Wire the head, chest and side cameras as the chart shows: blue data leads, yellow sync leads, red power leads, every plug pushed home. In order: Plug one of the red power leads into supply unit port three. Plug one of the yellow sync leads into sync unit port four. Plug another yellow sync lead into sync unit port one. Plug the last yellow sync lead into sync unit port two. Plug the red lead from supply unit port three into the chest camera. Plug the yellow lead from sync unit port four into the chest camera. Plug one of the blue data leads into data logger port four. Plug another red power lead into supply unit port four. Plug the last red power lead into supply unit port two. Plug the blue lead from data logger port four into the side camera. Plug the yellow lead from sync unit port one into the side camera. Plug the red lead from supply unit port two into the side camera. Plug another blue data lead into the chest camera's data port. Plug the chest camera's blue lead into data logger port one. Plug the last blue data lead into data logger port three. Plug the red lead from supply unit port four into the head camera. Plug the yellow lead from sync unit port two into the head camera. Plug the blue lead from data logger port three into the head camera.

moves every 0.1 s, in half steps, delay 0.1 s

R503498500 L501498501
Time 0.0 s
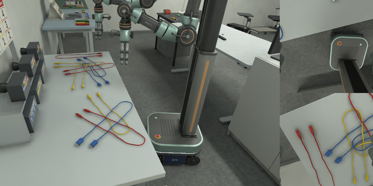C532 R433599598500600500499500400126t500425646i512574647m488574647e512542608 L482599498500600500501500600126t500575645i512426647m488426647e558565493

hold
hold
R503498503
hold
hold
hold
L503498500
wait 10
R506500503t500501500i500499500m500499500 Lt500499500i500501500m500501500
R519508520499502501500t500509500i500491500m500491500 Lt500491500i500509500m500509500
R536520540499504501500t500512500i500488500m500488500 Lt500488500i500512500m500512500
R547528554497506503500t500511500i500489500m500489500 Lt500489500i500511500m500511500
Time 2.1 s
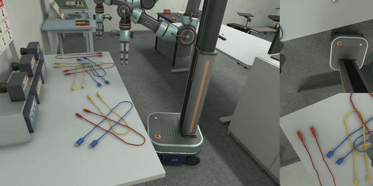C532 R436601601499600500497500400116t500433646i512566647m488566647e516546610 L482599498500600500501500600117t500568646i512434647m488434647e558565493

R551532559496506501500t500508499i500490499m500490499 Lt500491500i500511500m500511500
R544528552496504501500t500507500i500489500m500489500 Lt500493500i500511500m500511500
R532522539499504501500t500506500i500489500m500489500 Lt500494500i500511500m500511500
R517512520t500506500i500488500m500488500 Lt500494500i500511500m500511500
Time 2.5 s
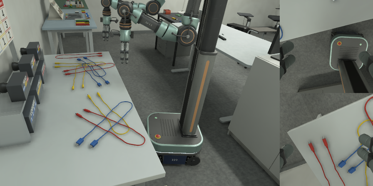C532 R444607612498600497494497400093t500442646i512553647m488553647e525554616 L483598498500600500501500600094t500558646i512447647m488447647e558565493

Rt500507500i500489497m500489497 Lt500494500i500511497m500511497
Rt500508499i500489492m500489492 Lt500493500i500511493m500511493
Rt500508500i500488486m500488486 Lt500492499i500512487m500512487
Rt500509498i500488487m500488487 Lt500491497i500512486m500512486
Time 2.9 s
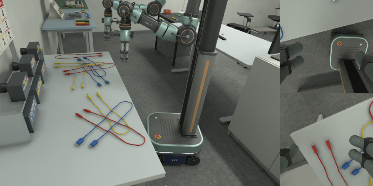C532 R445607612498600498493498400070t500451645i512538640m488538640e526555617 L482599498500600500501500600071t500550646i512462640m488462640e558565493

Rt500509494i500489491m500489491 Lt500491494i500511490m500511490
R504496501t500509490i500489496m500489496 L504496501t500491491i500511495m500511495
Rt500510487i500491499m500491499 L506496503t500489488i500510499m500510499
Rt500511489 Lt500489489i500505500m500505500
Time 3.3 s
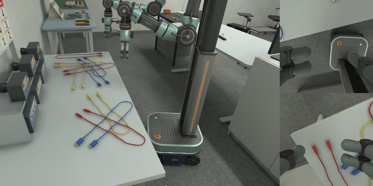C532 R445607612498600498493498400042t500465634i512524631m488524631e526555617 L483598498500600500501500600042t500535635i512476631m488476631e558565493

Rt500509493i500495500m500495500 Lt500491493i500505500m500505500
Rt500507498 Lt500493497
Rt500506500 Lt500495499
Rt500505500 Lt500495500
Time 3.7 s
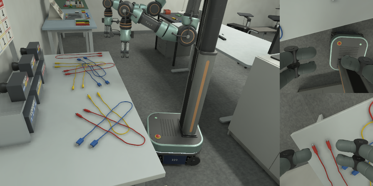C532 R445607612498600498493498400030t500473630i512520631m488520631e526555617 L483598498500600500501500600031t500527629i512479630m488479630e558565493

Lt500496500 B503502506
Rt500505498i500497498m500497498 Lt500494498i500503499m500503499 B509506516
Rt500501500i500499500m500499500 Lt500499500i500501500m500501500 B517511528
Rt500503499i500497499m500497499 Lt500496498i500504498m500504498 B523515539
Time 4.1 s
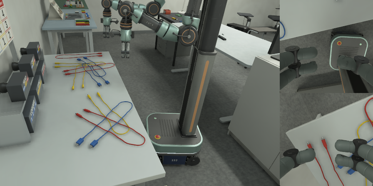C532 R441607605498600497498497400023t500478629i512518630m488518630e520555612 L483598493499600500497500600024t500522629i512481630m488481630e557565490

Rt500501501i500502501m500502501 Lt500499501i500499501m500499501 B529520549
R499498496 B534524559
R501496496500500500500 Li500498501m500498501 B538527565
Ri500501500m500501500 B541529573
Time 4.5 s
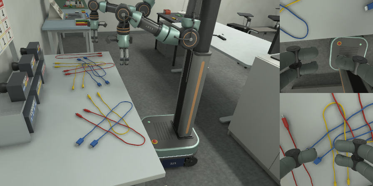C532 R422607571498600497514497401024t500479629i512520631m488520631e500555591 L482598467500600500480500598023t500521629i512481631m488481631e557565477

B543531576
B545533581
B545533581
B546534582
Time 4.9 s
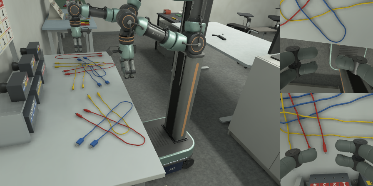C532 R406607512499600497539497408024t500479630i512520630m488520630e478555557 L491598427500600500456500590023t500521630i512480631m488480631e560565459

B544532578
B542530574
B538527567
B535525562
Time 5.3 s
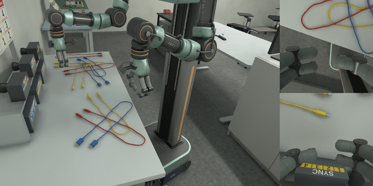C532 R404607468500600497556497417024t500479630i512520630m488520630e466555521 L504598400500600500440500580023t500521630i512480631m488480631e567565443

B529520551
B524516543
B518512532
B511508520
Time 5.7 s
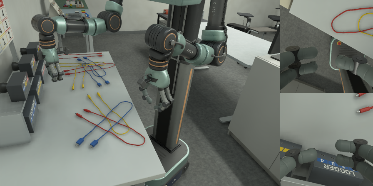C532 R409607436500600497567498425024t500479630i512520630m488520630e462555499 L516599383500600500429499571023t500521630i512480631m488480631e572565435

hold
hold
L500496506
hold
